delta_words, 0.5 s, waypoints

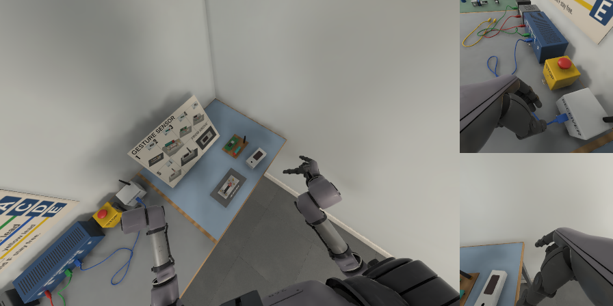R 292 652 243, -45 78 43, 80 14 58, 71, tips 15 -12 123, 26 105 125, 5 43 75, -11 40 66, -27 38 59. L -433 761 57, -18 78 59, 55 -42 72, 24, tips 15 -27 124, 22 -66 125, 5 -67 125, -11 -40 66, -27 -38 60. Base. Head -18 65. Camera 1656, 0 91 42, 100 0 0

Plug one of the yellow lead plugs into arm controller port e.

R down 1 close 1t500501500i500499500m500500500r500500499l500501500 L right 8 up 46 near 19 cw 22 tipleft 8 open 1t499500499i500500500r500500500l500500500 B500500500 E501500
